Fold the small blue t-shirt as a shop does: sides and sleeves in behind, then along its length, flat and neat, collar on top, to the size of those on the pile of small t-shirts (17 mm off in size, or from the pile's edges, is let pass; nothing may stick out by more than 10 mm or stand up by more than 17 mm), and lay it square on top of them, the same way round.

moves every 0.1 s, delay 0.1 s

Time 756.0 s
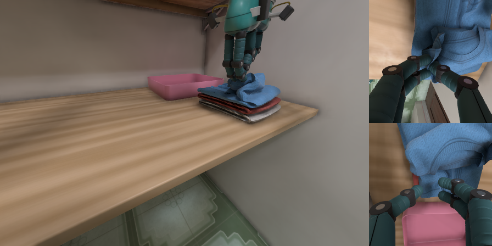C528 R554505365488599496422488438023t500480646i512519646m488519646e587455297 L538511332521596518572472563000t500506647i512493648m488495647e464425294 E502528

R512497498501499499500 L501500500496500504500
R512497498501499499500 L500500501497500504500
R511497499 L500500502497500504500
R510498498 L500500501497501503500
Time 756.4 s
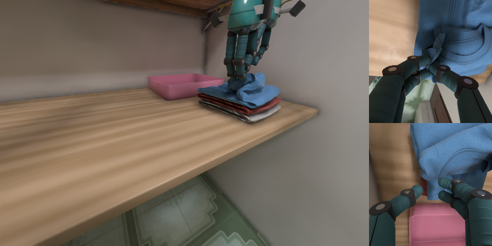C528 R560503365489599498423490437023t500480646i512520646m488519646e591454296 L538511333514598513574481565000t500506647i512493648m488495647e467427294 E502528

R509498498500499499500 L500500500497500502500
R505499499 L500500500499500502500
R502499500 L500500500500500501500
hold
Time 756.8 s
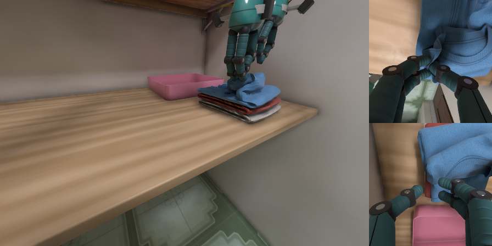C528 R564502364490599498423491437023t500480646i512519646m488519646e593453295 L538511333511599509575486565000t500506647i512493648m488495647e469430294 E502528

R500500500
Rt500497499i500502500m500502500
R499503500
R498506500t500498500i500502500
R497508500
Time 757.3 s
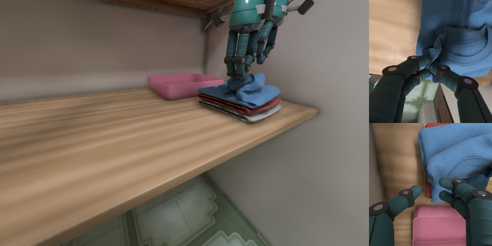C528 R564503364490599498423491437027t500478645i512521646m488521646e593453295 L538511333511599509575486565000t500506647i512493648m488495647e469429294 E502528

R497508500499500500500
R497510500
R497511500499500500500
R498511499
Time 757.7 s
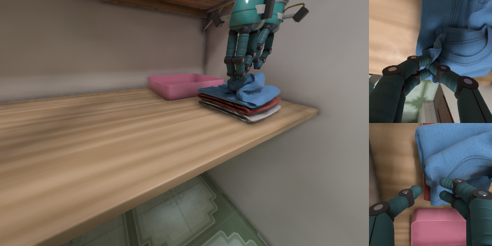C528 R562507364490599497423490437027t500477646i512522647m488521646e593455295 L538511333511599509575486565000t500506647i512493648m488495647e469429294 E502528

R500510499
R501510500
R500509500
R499508500499500500500
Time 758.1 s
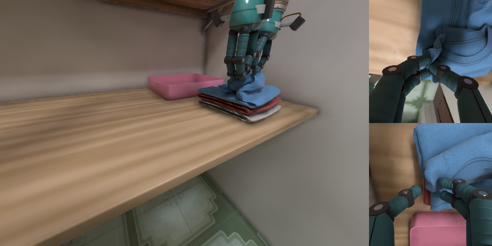C528 R562511364490599496423490437027t500477646i512522647m488521646e593458295 L538511333511599509575486565000t500506647i512493648m488495647e469429294 E502528

R499507500e499500499
R500507500
R500505500
R500504500
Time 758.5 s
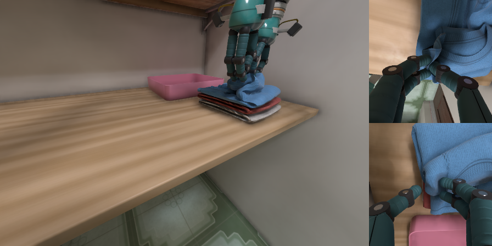C528 R562515364490599495423489437027t500477646i512522647m488521646e592459296 L538511333511599509575486565000t500506647i512493648m488495647e469429294 E502528

hold
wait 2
Rt500505500i500495500m500496500
hold
Rt500505500m500496500
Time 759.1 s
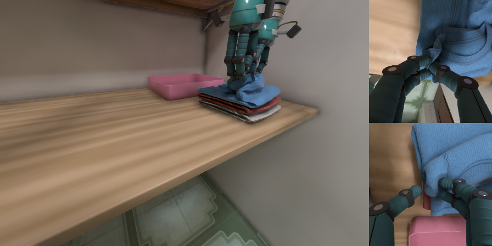C528 R562515364490599495423489437026t500478646i512521647m488521646e592459296 L538511333511599509575486565000t500506647i512493648m488495647e469429294 E502528

Rt500505500i500495500m500496500
Rt500505500i500495500m500496500
Rt500505500i500495500m500496500
Rt500505500i500495500m500496500
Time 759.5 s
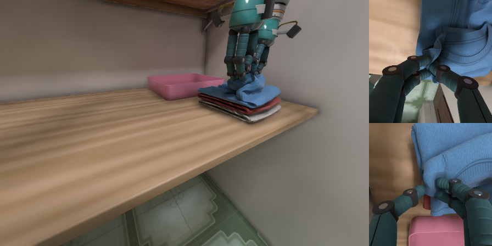C528 R562515364490599495423489437014t500485646i512515647m488516646e592459296 L538511333511599509575486565000t500506647i512493648m488495647e469429294 E502528

Rt500505500i500495500m500496500
R500500499t500505500i500495500m500496500
R500501499t500505500i500495500m500496500
R500501499t500505500i500494500m500495500
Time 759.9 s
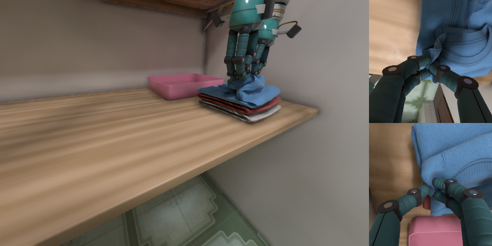C528 R562515364490599495423489437003t500490646i512510647m488512646e593459296 L538511333511599509575486565000t500506647i512493648m488495647e469429294 E502528

R499501498t500505500i500494500
Rt500506499i500493499m500495500
Ri500492499m500495500
Rt500503499i500496498m500495500
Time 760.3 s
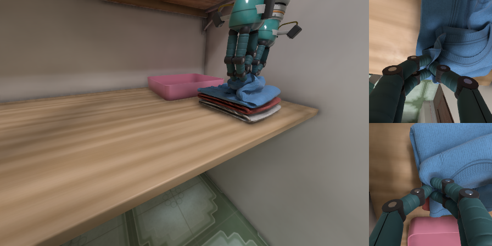C528 R562515363490599495423489437000t500494647i512508648m488507647e593459295 L538511333511599509575486565000t500506647i512493648m488495647e469429294 E502528

Ri500496498m500494500
Rt500507497i500492496m500496498
Rt500513494i500486495m500492496
Rt500519490i500482492m500488493
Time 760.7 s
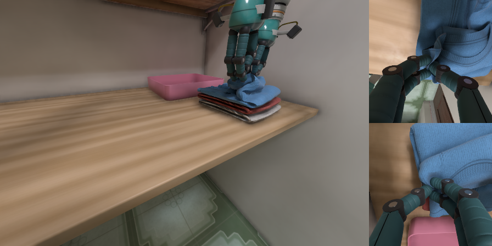C528 R562515363490599495423489437000t500494647i512507648m488504648e593459295 L538511333511599509575486565000t500506647i512493648m488495647e469429294 E502528

Rt500520489i500480491m500489494
hold
R500499500
R500498500
R500497500501500501500 L500500501
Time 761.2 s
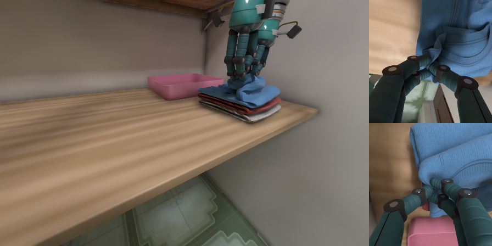C528 R562515363490599495423489437000t500495646i512507649m488500645e593459295 L538511333511599509575486565000t500506647i512493648m488495647e469429294 E502528

R501497500
R501497501 L499500501499500501500
R500496501
R500496501 L499500502
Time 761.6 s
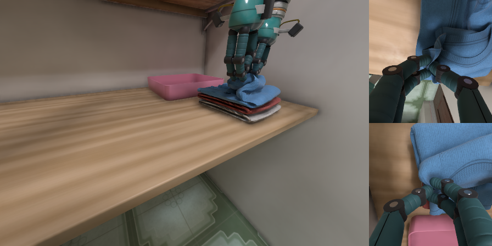C528 R562514363489599496423489437000t500495646i512507649m488500645e594459295 L538511333510599509575487565000t500506647i512493648m488495647e469430294 E502528

R501497501501500500500 L499499503
R500498502501500501500 L498499503
R500498502501500501500 L497500503500500501500
R499499502501500501500 L496500504
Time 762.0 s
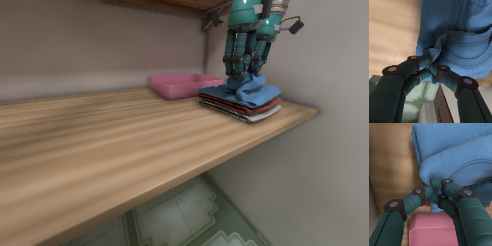C528 R562512364489599497423489437000t500495646i512507649m488500645e594458295 L537510334510599509575487565000t500506647i512493648m488495647e469430295 E502528

R499499502502500502500 L496500504
R499499503 L496500505
R498498504501500502500 L496501506499500500500
R497498504501500502500 L495501507
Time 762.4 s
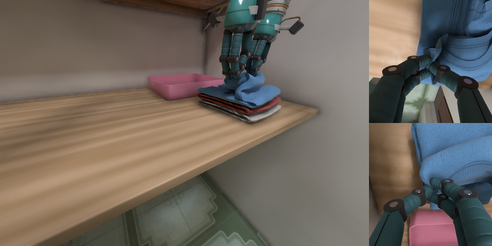C528 R562512365486599499423489437000t500495646i512507649m488500645e594458295 L536510336509599509575488565000t500506647i512493648m488495647e469431295 E502528

R497499505502500501500 L495500507
R497500505502500501500 L495499507
R497500505 L494500507500500501500
R497500505501500502500 L493500507
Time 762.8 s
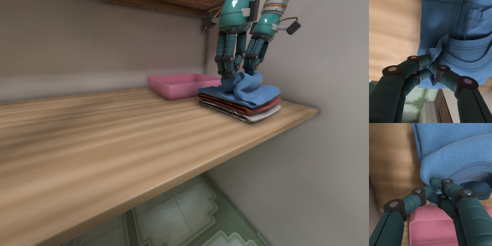C528 R560511367484599501424489436000t500495646i512507649m488500645e593459295 L533510339509599508575488565000t500506647i512493648m488495647e467433296 E502528

R497499505 L493501507
R497500504501500501500 L494501508
R496500505502500501500 L496501507
R497500505 L496500506
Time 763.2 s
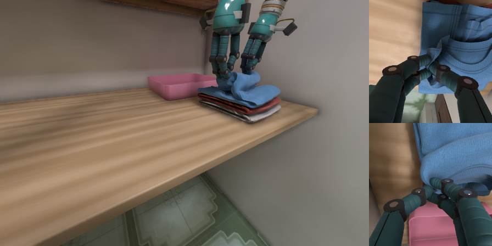C528 R559511369482598502424488436000t500495646i512507649m488500645e591459296 L531511342508599507575489565000t500506647i512493648m488495647e466434297 E502528

R497500504501500501500 L496500505
L497500504
R500500501
hold
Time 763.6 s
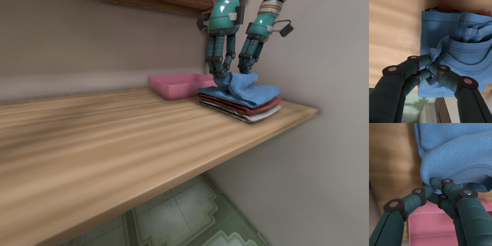C528 R557511371481598504424488436000t500495646i512507649m488500645e590459296 L529511344508599507575489565000t500506647i512493648m488495647e466434297 E502528

hold
hold
R499500501 L499500502
R498500503501500501500 L498500503
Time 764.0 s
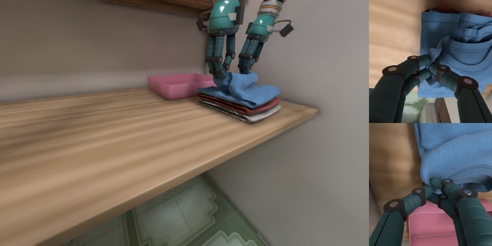C528 R557511371481598504424488436000t500495646i512507649m488500645e590459297 L529511345508599508575489565000t500506647i512493648m488495647e466435297 E502528

R497500504 L497500504
R497500504501500501500 L496500504
R496500505501500501500 L496500504
R496501505501500502500 L496500504
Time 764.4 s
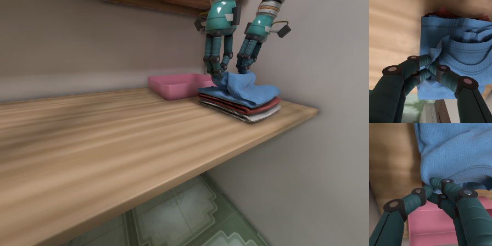C528 R556511372479598506424488436000t500495646i512507649m488500645e589459297 L528511346508599508575489565000t500506647i512493648m488495647e465435298 E502528

R496501505502499502500 L495501505
R497501504502500502500 L495502505
R496501504502500502500 L495502505
R496501505 L495502505
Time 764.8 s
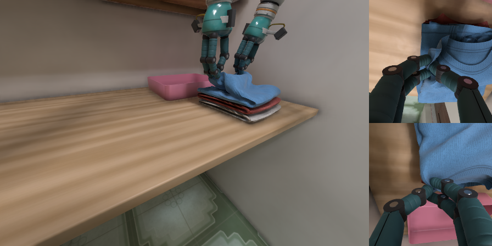C528 R554512375476597508425487435000t500496646i512507649m488500645e587460298 L525511348508599507575489565000t500506647i512493648m488495647e464436298 E502528

R496501506501500502500 L496502505
R496501506502500502500 L496502506
R498502504 L496502505
R499502503501500501500 L497502504
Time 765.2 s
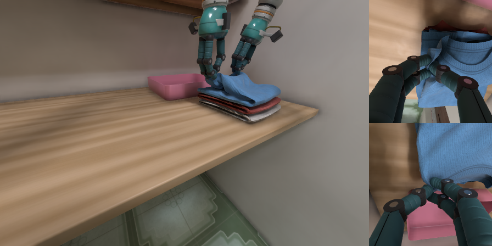C528 R553512377474596510425486435000t500496646i512507649m488500645e585461298 L524512351508599507575489565000t500506647i512493648m488495647e464438299 E502528

R498502504 L497503505
R497503504500499501500 L497504505
R498504503501499502500 L497504504
R499504503 L498505502
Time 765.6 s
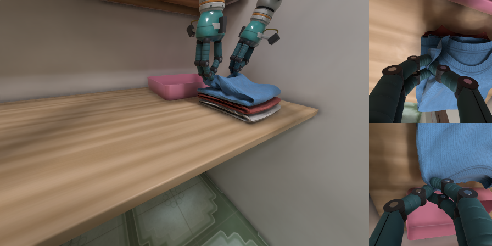C528 R552513378472596510426485434000t500496646i512507649m488500645e583462299 L522514352508599507575489565000t500506647i512493648m488495647e463439299 E502528

R499504503 L499505502
R498503502 L499504502
hold
hold
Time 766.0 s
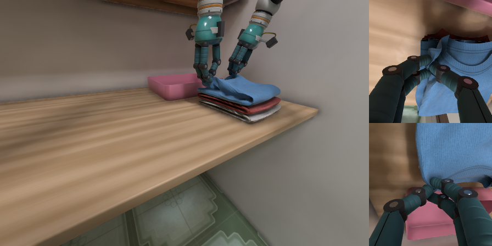C528 R551515379471595511426485434000t500496646i512507649m488500645e582463299 L522515353508599507575489565000t500506647i512493648m488495647e463440300 E502528

hold
R500501500 L499501500
R499502500 L499502500
R499503499 L498504499
R499503499 L498504499
R500504500499500500500 L498503499
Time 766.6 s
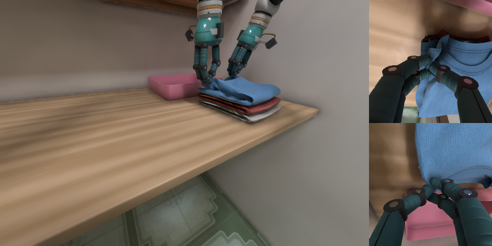C528 R551516379471595511426485434000t500496646i512507649m488500645e582463299 L521516353508599508575489565000t500506647i512493648m488495647e463441300 E502528

R499505500 L498503499
R499504501 L497504499
R499504501499500499500 L498504499
R499504500 L499504499
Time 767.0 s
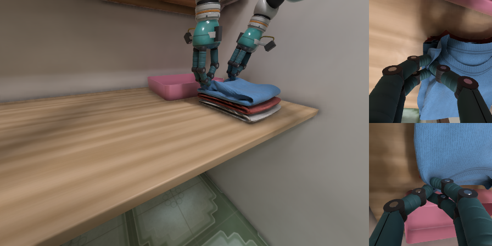C528 R551517379471595510426485434000t500496646i512507649m488500645e581464299 L520518353508599508575489565000t500506647i512493648m488495647e462441300 E502528

R499504500 L498504500
R500505500 L498504500
R500505500499500499500 L499503499
R500504499 L499503499
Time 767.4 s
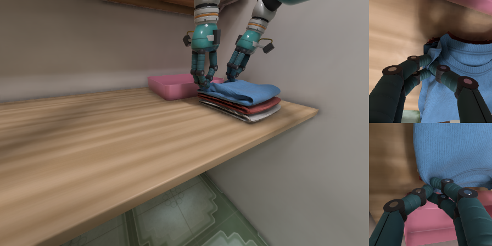C528 R550519379472596509426485435000t500496646i512507649m488500645e578465300 L520520353508599508575489565000t500506647i512493648m488495647e461441301 E502528

R499503499 L499502500
R500503500 L500502501
hold
hold
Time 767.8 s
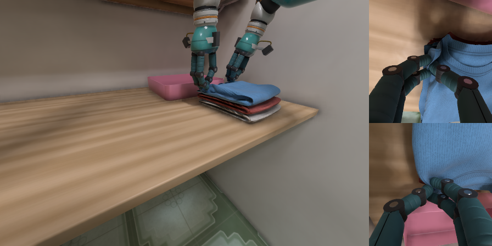C528 R550521379473596508426485435000t500496646i512507649m488500645e578465300 L520521353508599508575489565000t500506647i512493648m488495647e461442301 E502528

hold
R501500501t500516491i500484492m500495497 L500500499t500482490i500514493m500512494
Rt500502496i500496496m500506500 Lt500496495i500503496m500500497
R502500502t500486499i500510498m500514501 L499500499t500512498i500489498m500488499e501496499
R503500502i500515499m500520502 L498500498t500517499i500485499m500484500
